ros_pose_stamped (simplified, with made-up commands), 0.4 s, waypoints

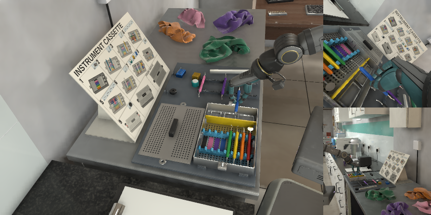R 386 157 86, 2 0 -100, 96 28 2, 5, tips 12 31 104, 17 48 105, 4 48 105. Base. Camera 189 779 642, 48 -57 -67, -82 -56 -11
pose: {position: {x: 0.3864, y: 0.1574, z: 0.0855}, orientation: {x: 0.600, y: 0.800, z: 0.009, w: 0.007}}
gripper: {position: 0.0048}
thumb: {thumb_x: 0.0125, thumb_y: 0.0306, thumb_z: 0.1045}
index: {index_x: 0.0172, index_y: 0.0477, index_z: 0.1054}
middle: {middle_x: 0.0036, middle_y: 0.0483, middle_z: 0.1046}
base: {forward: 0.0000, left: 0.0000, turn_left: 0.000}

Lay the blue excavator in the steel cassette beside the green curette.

pose: {position: {x: 0.3764, y: 0.2605, z: 0.0786}, orientation: {x: 0.601, y: 0.799, z: -0.020, w: -0.016}}
gripper: {position: 0.0000}
thumb: {thumb_x: 0.0135, thumb_y: 0.0412, thumb_z: 0.1007}
index: {index_x: 0.0173, index_y: 0.0405, index_z: 0.1029}
middle: {middle_x: 0.0037, middle_y: 0.0447, middle_z: 0.1030}
base: {forward: 0.0001, left: 0.0000, turn_left: 0.000}
